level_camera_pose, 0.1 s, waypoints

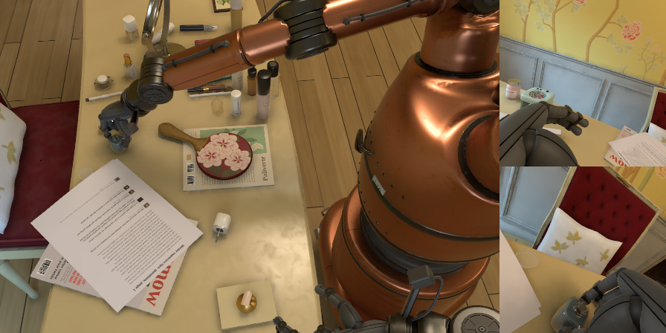R -297 835 649, -8 98 -19, -92 0 39, 16, tips 13 18 104, 12 56 105, 6 38 53, -9 36 47. L 71 627 202, -59 42 69, 76 0 65, 61, tips 12 -2 104, 20 -76 106, 5 -76 106, -9 -34 55. Camera 1619, 0 82 57, 100 0 0
R426709412492598481408500539016t500500500i500500500m500500500r500500500 L518657301441542569576500565061t500500500i500500500m500500500r500500500

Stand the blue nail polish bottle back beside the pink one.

R426709412492598481408501539016t500499500i500502500m500499501 L518657300441542569576500565061t500500499
